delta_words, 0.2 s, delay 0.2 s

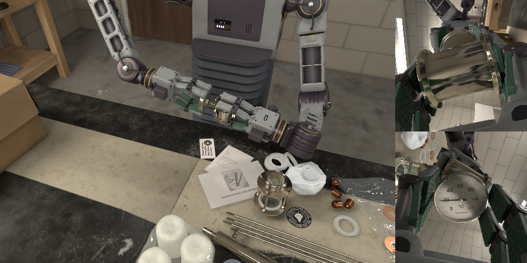R 10 513 708, 90 16 -40, 11 -98 -15, 59. L 74 524 676, -90 -15 42, 2 93 37, 64. Camera 1515, 0 67 74, 100 0 0

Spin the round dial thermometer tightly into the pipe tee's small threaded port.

R right 1 tipaway 19 cw 3 tipright 9 close 9 L left 2 up 1 away 1 tipnear 23 ccw 4 tipleft 11 close 10
